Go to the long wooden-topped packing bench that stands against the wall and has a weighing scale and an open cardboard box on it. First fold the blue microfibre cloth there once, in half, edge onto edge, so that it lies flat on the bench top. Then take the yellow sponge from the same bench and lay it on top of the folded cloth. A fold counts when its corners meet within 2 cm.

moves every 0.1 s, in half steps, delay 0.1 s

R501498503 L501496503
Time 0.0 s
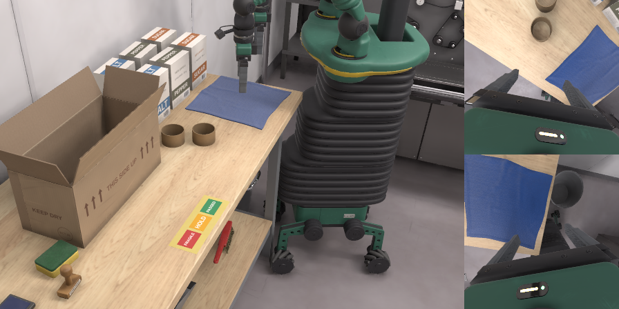C534 R531711761500600500499500600110e583596795 L512701661500600500499500600110e574601696

B498504498
B494513494
R505496498 B489525489
B483537484
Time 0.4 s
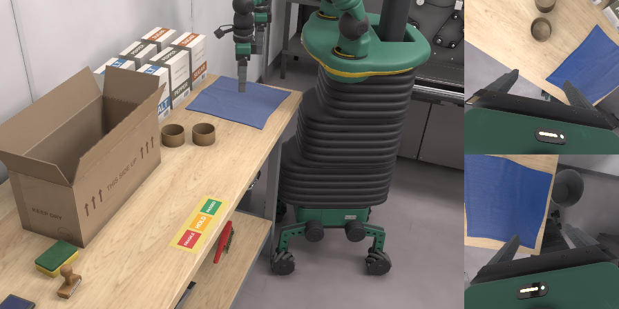C534 R533712760500600499500501600110e587596790 L512701660500600499501501600110e576601691

B479546481
L508502482 B477552478
B477553477
B477551478
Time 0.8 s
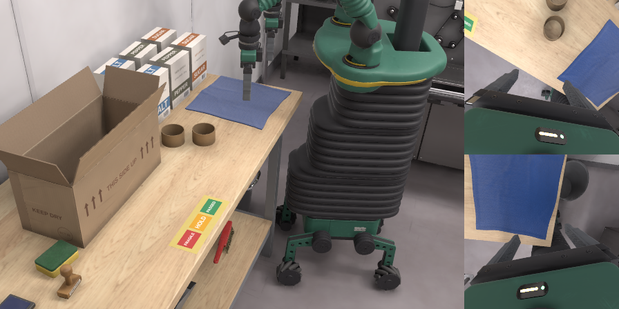C534 R544711740500600500507500600110e598596770 L516701642500600500507500600110e581601672

B479547480
B482539483
B487528487
B492517492
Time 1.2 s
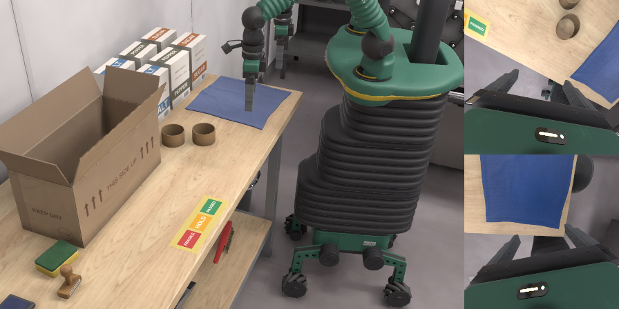C534 R551711726500600501512499599110e607596755 L518702630500600501512499599110e585601658

hold
hold
hold
hold
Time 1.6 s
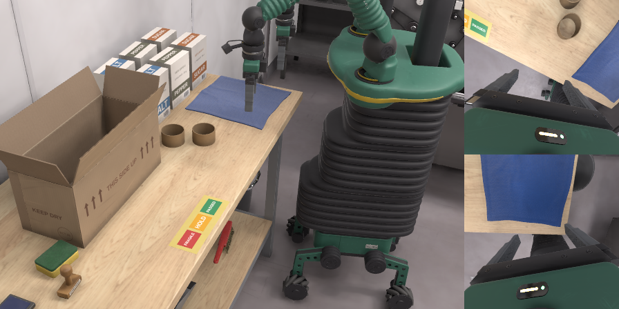C534 R551711728500600500513500599110e608595754 L517701632500600500513500599110e585600657

hold
hold
hold
hold
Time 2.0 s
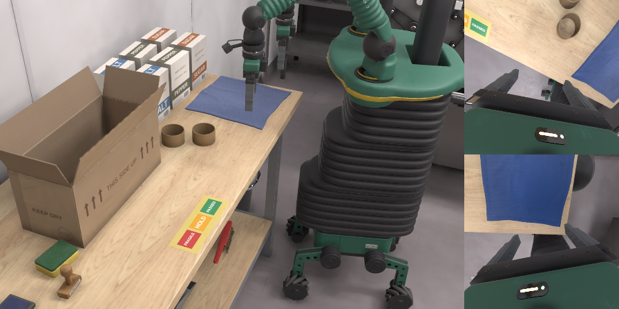C534 R551711726500600500513500599110e608596753 L518701630500600500513500599110e585601656

hold
hold
R507500507500494500500 L507500516500508502500
R512504511502488500496 L513506527500516502496
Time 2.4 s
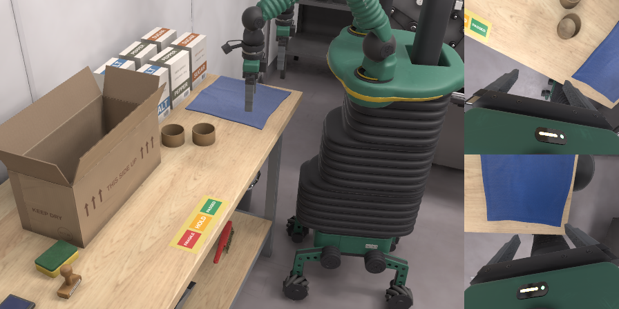C534 R551712727500600500511500599110e608596753 L518702631500600500515500599110e585600656

R516508513502484502500 L517512538500524502500
R518512514502480502492 L519514545498530502491
R519514516502478500500 L521516549498534502500
R519514518502476500490 L522518551500538502490
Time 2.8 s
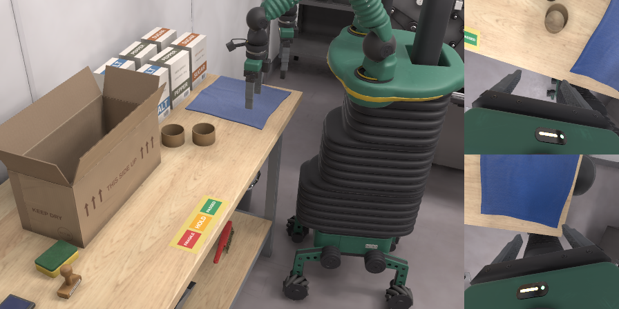C534 R554715730499600502497498600098e609595754 L521705640499600499535501594097e588598659

R517514518502476500500 L520520551499538504500
R517516516502476502488 L519520549499538504488
R517516516502474502500 L519522547498538502500
R517516516502474502487 L519522545498538502487
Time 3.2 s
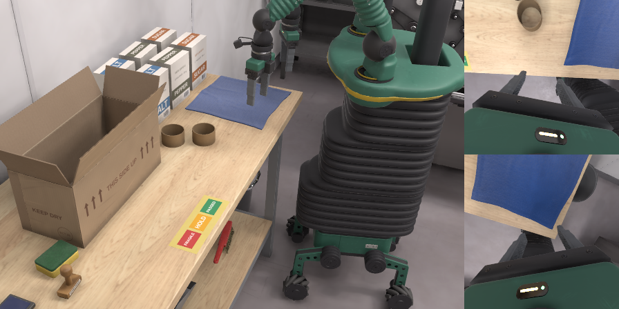C534 R558718733497600503478497598076e609595755 L525711650496600499560503580075e591597661

R515516515502476500500 L518522542500536502500
R514516513502476500488 L516522540499538504488
R514518513502474500500 L517522538499538504500
R514518513504474503489 L515522538500538502490
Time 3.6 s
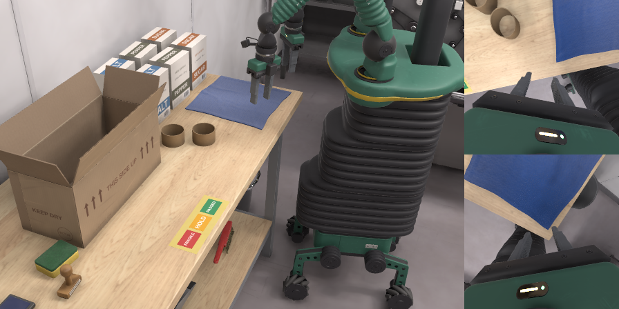C534 R560723736496600503461495592051e608595755 L528716659494600499580505560050e591596662

R514518513504476503500 L513522535500538502500
R512516511502476502492 L514524531499536504492
R513518509502474500500 L512526529499536504500
R511518508502474500496 L513524527498538502495
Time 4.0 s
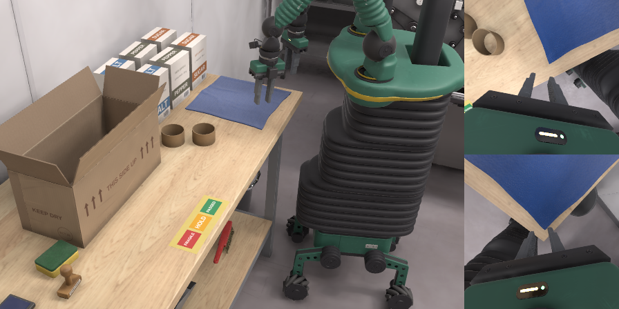C534 R562727738494600505444493583032e607596755 L531722665492600500593507535032e590597663

R510520510502476502500 L511524527498538502500
R506518509502478502500 L510524522499536504500
R505510505502486500500 L507514514500522502500
Re492502509
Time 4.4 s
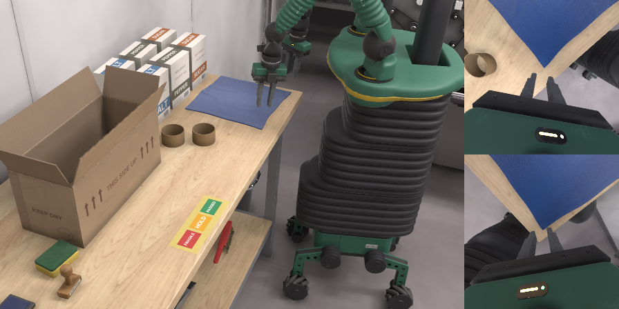C534 R564731739493600505432492573028e605597754 L532727670491600501599509512027e587598663

R504498501500498502500 L504498503500504500500
R505506503500490502500 L504508509500516502500
R507516506502480500500 L507520516499530504500
R507520507502476500500 L509526518499536504500
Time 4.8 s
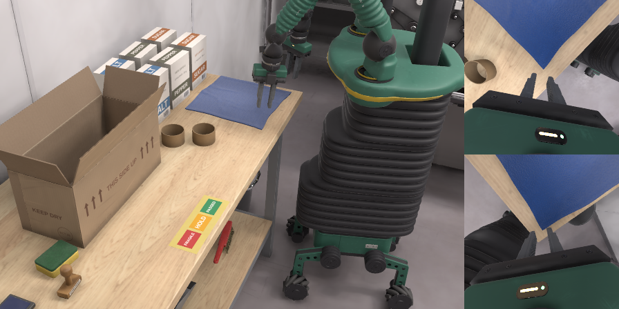C534 R564733739492600505427491567028e604597755 L533730671490599502600510500027e586599662

R505520505502474502500 L507528516500536502500
R505520505502474502500 L505528513500538502500
R504520503504476503500 L506528509497538504500
R504518503504478501500 L505524507497534504500
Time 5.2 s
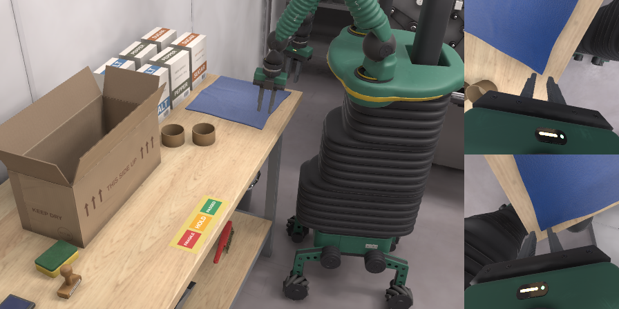C534 R565738740490599505416489552028e600599753 L533736674489599504596511473027e581602661

R504516503502480500500 L505522507500528502500
R504518503500486502500 L503522505500520502500
R504518503500492502500 L503522505500512502500
R502510502 L504514503
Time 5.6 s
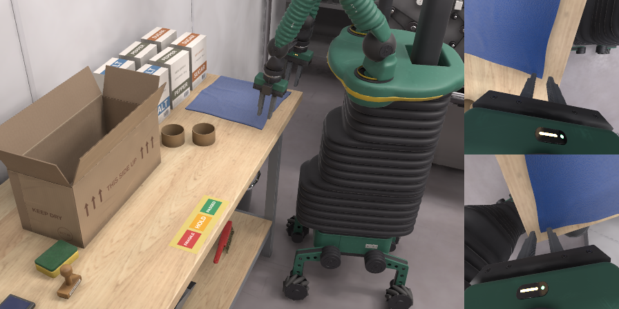C534 R565742741489599505410488543028e597601750 L534742675489599505590512458027e577605660

R502502500
hold
hold
hold
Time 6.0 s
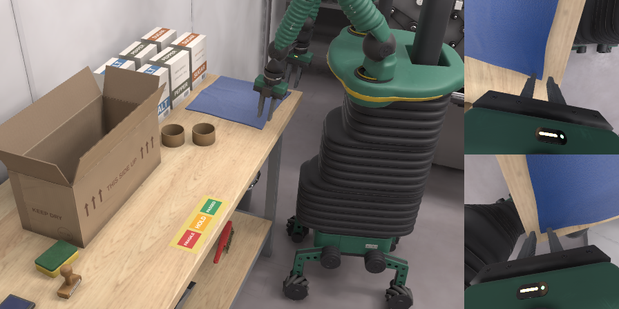C534 R565743740489599505410488543028e597602750 L534743675489599505590512458027e577606660

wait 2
R502496500 L502494500
hold
R504496501
hold
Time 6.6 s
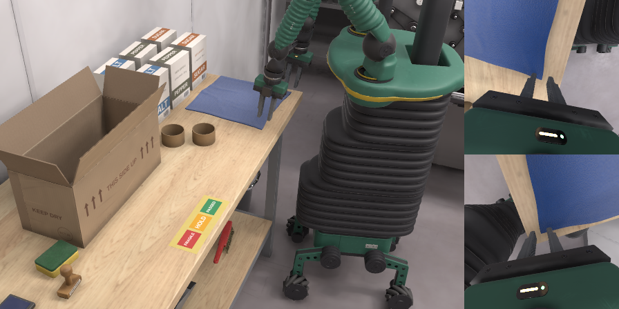C534 R565743740489599505410488543028e597602750 L534742675489599505590512458027e577605660

hold
R502498502
hold
Re491502514
Re487502524
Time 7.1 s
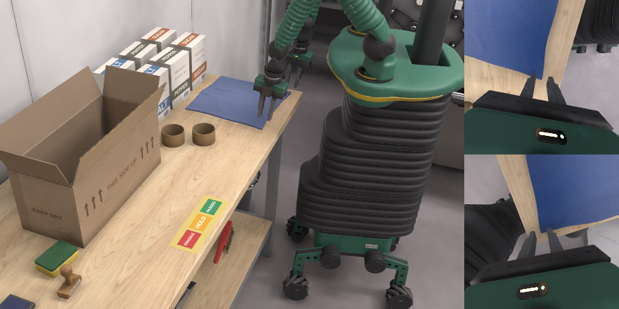C534 R565743740489599505410488543028e597602751 L534742675489599505590512458027e577605660

Re487504524 L502498502
R495510505 L496510501
R489524506500500500500 L490524500
R489534506 L490534500
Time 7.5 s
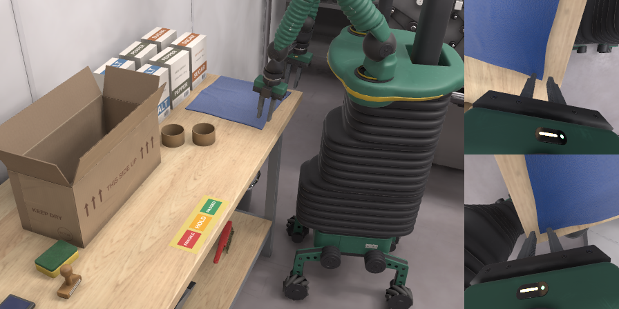C534 R564745741489599505410488543028e593604752 L533745675489599505590512458027e574607660

R491536504502500500500e471528474 L492536500
R498528502 L498530502
R502518502 L502520502
R502508502 L502508502
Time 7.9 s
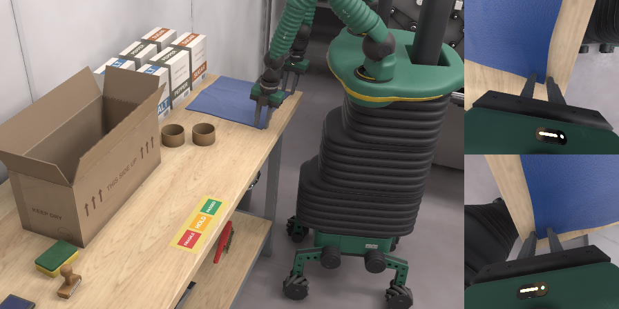C534 R562752742489599506410488543028e589609747 L531752675489599505590512458027e569612662

R499502504500500500493 L499500504500500500493
R495498505 L495496505
R493498505500500500490 L493496505500500500491
R495498503 L495496505
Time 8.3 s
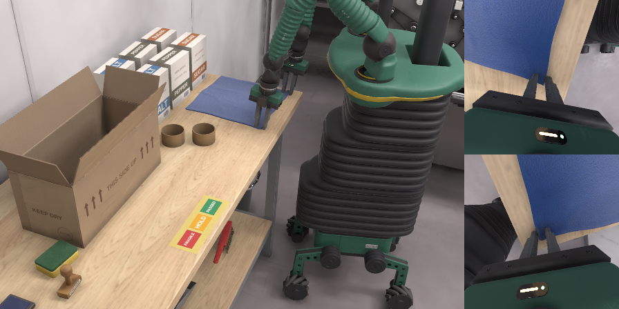C534 R561752742489599506410488542013e587609748 L530752675489599505590512458011e568613662

R497496505500500502495 L497496504500500500496
R497496505 L497496504
L497496504500500502495
R498498502 L497496504
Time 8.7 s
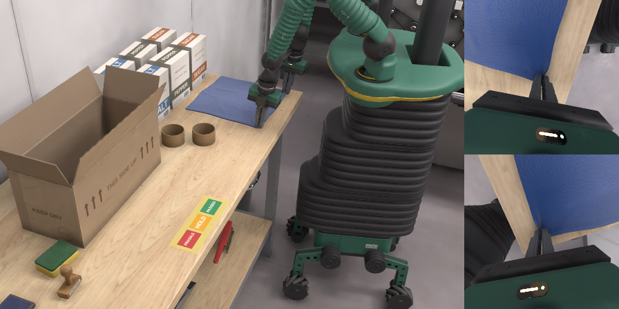C534 R560752743489599506410487542006e587609748 L529752676489599505590512458003e568613662

R497498504 L497498504
hold
hold
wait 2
R502496500 L502494500
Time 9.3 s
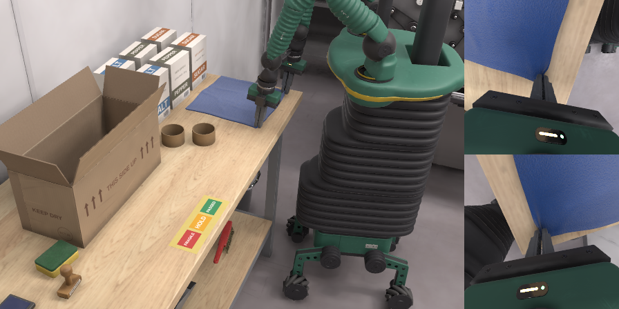C534 R560752743489599506410487542006e587609749 L529752676489599505590513458003e568613662

R502492502 L502492500
R497482504 L497482504
R493470507 L491468506
R483456513502500502500 L481454512502500502500
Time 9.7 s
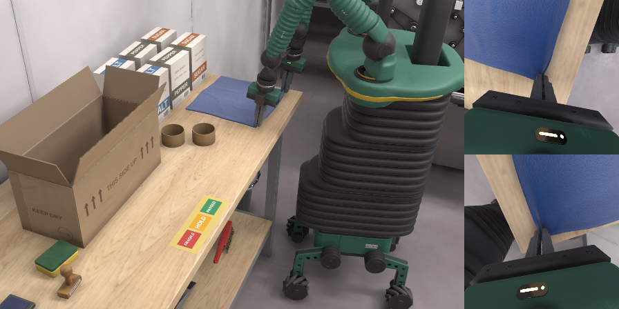C534 R559749743489599506410487542006e588607753 L527749676489599505590513458003e570611662

R472444517501500504500 L472444519501500504500
R458438524501500504500 L458438524503500505500
R445436532503500505500 L445434532503500507500
R431442537503500507500 L433442537503500507500
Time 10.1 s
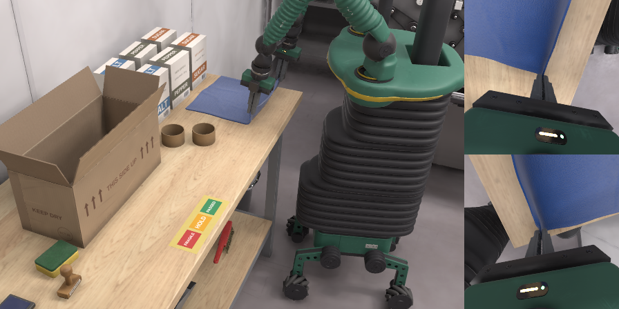C534 R550736748485599508411483542006e594602764 L519736681485599507589516458003e575607661

R424452542503500507500 L424452544503500507500
R417466544503500507500 L417466546505500507500
R413480547503500507500 L413478547505500507500
R413494547503500507500 L413494547504500509500
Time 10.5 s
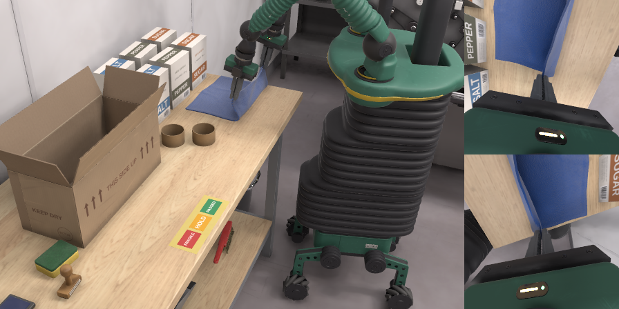C534 R532729757481598509412479542006e592603771 L501729690481598509588521458003e570611663

R413506547505500507500 L413506547502500509500
R415520546504500509500e452544523 L415520546502500509500
R420532543504500509500e449550520 L419532545504500509500
R431542539502500509500e451552510 L429542537504500509500
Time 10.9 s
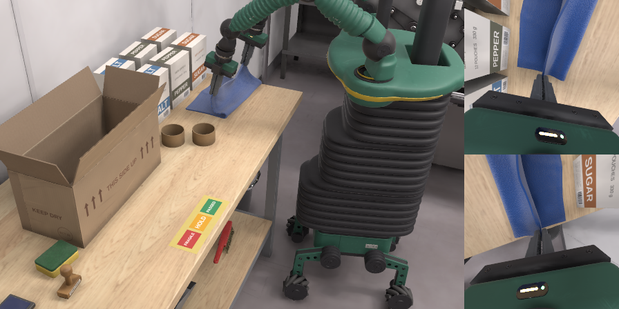C534 R514733767477597512413474541006e583612776 L483733700477597511587526459003e559624668

R441546531502500509500e454550503 L441546529502500509500
R457544522503500507500 L457544522502500509500
R471536514503500507500 L470536516
R484522507501500504495 L484522507
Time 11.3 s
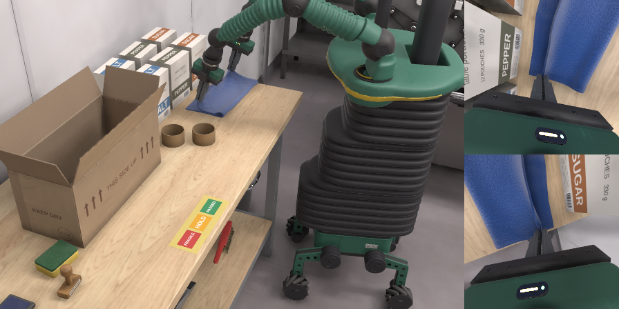C534 R503743772473595513414470541006e575621777 L472743706474596513586529459002e553636672

L496506501
hold
L504496499500500502500
hold
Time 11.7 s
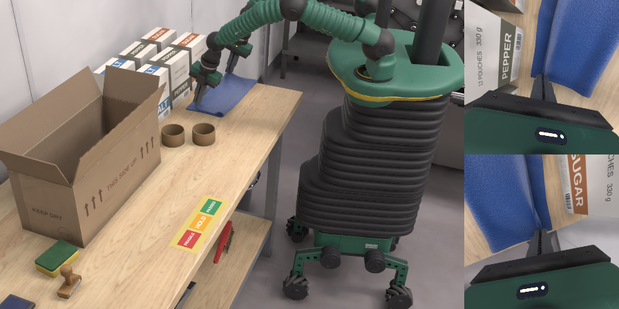C534 R502744773473595513414470541004e574622777 L471744706472595513586530459002e552637672

hold
hold
hold
hold
R504496499 L504496499
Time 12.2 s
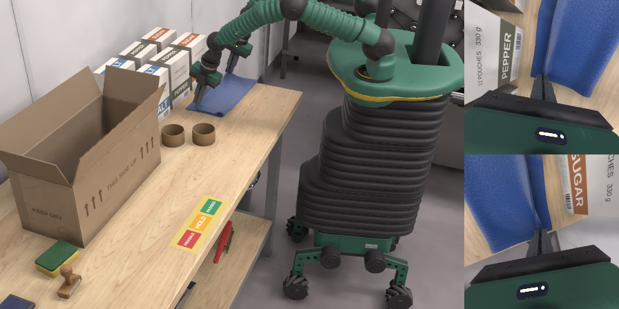C534 R502744772473595513414470541004e574622777 L471744706472595513586530459002e552637672

hold
hold
R493504503 L495504503
R484512507500498502500 L489512506502498500500
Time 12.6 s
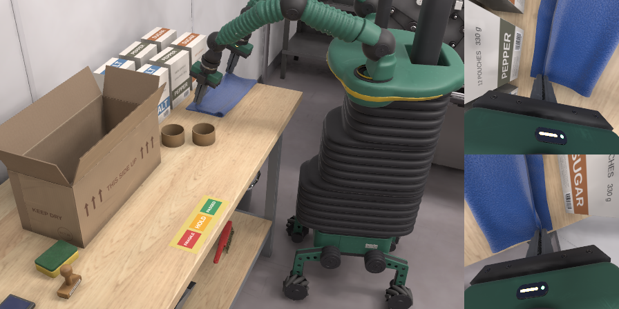C534 R502744773473595513414470541004e574623777 L471745706472595513586530459002e552638672

R482518509 L486516507
R484516507 L487516505500498502500
R493508505502498500500 L493508503
hold
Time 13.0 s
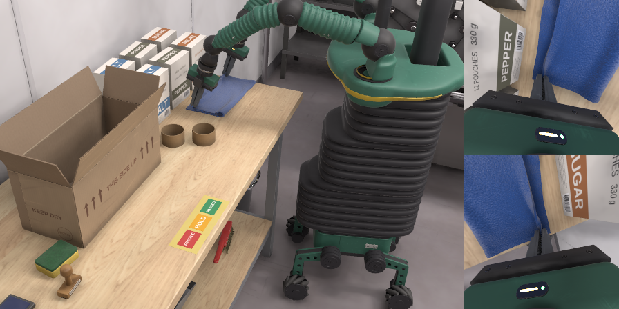C534 R498748774472595513413470540004e571627778 L468748707472595512587530460002e550643674

hold
hold
hold
R498496502 L500496502
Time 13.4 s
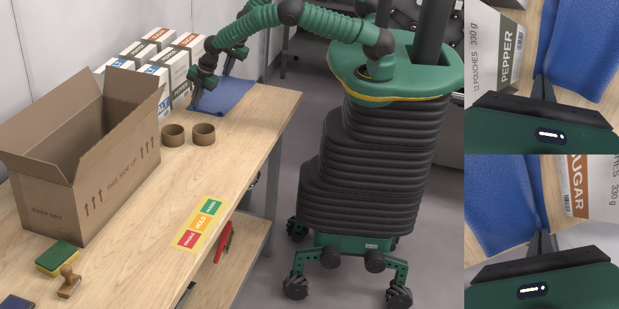C534 R499748774472595513413469539004e571627777 L468748707472595512587531460002e550642674

R493494503500500500510 L495494503500500500511
R493494503 L493494505
R493494503500500502515 L493494505500500500518
R495490503 L495490503
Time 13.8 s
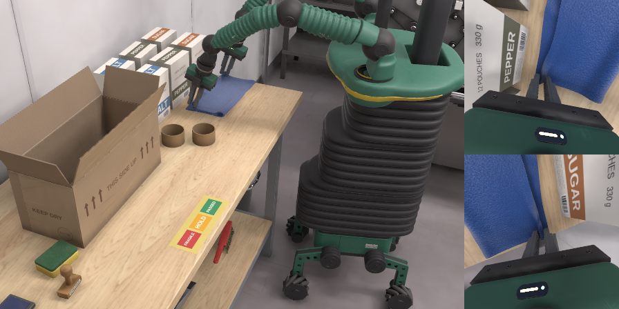C534 R497747775472595513413469539024e571628778 L466748708472595512587530460024e550644675

R497486504 L497488504
R500480502 L500480502
R502472502 L504472499
R512458500 L518456491
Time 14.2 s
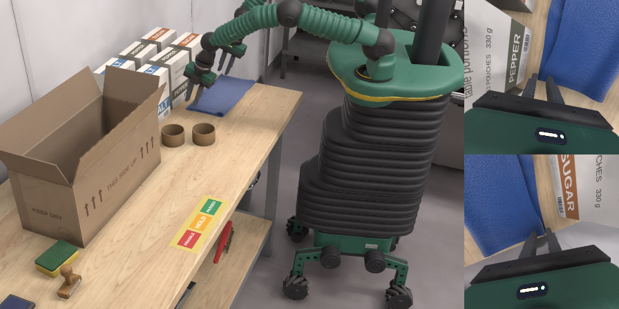C534 R496744775472595513414469539024e572626779 L466744708472595512587531460024e550643675

R526446501 L539446481
R542444506 L562442468
R550448516 L580446457
R552456523 L591456453503498495500
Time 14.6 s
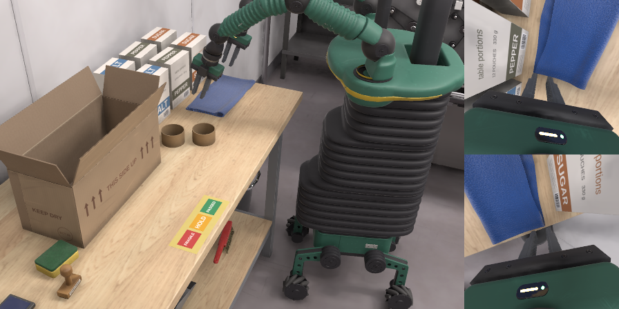C534 R503733777471595513414468539024e580616780 L477733702471595512586531461024e558625669

R552464527 L596464452506496491500
R550470527 L596472450507494487500
R551476529 L598476449507494485504
R553480529 L601480447507494485500
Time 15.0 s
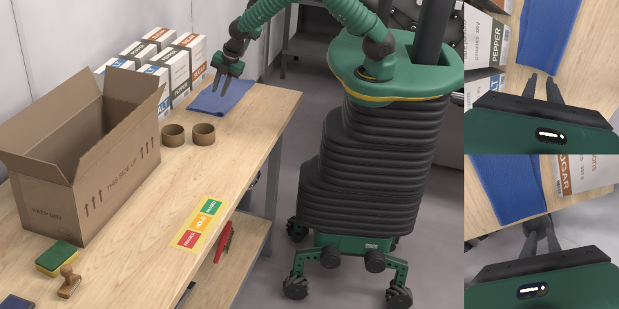C534 R514727783471595513414468539024e589607782 L497727692477596516590527466024e570612659

R555482530500502498500 L603482448507494487512
R553484529 L603484448507494487500
R553486529 L602486450507494485512
R554488527 L602488450509494486500
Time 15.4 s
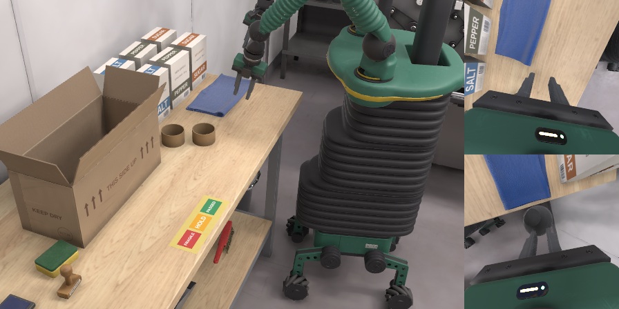C534 R525724789472595513414469540024e598602784 L518724681484597519593521471048e583603651

R556488528 L602490450509494486514e559474473
R558490526 L602492450507494487500
R558492524 L602492449507494487513
R559494522 L602492450509494486500
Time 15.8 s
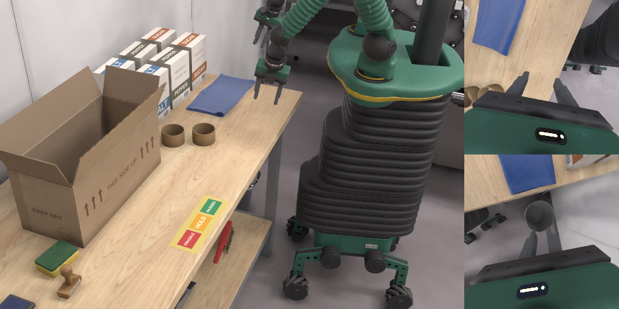C534 R537722795472595513414469540024e607598784 L539723670491597524596515477074e596597647

R560494518 L602494451509492484509
R561494512 L597494455509492484500
R560496508 L590496459509492484500
R553498501 L576496467509492486500
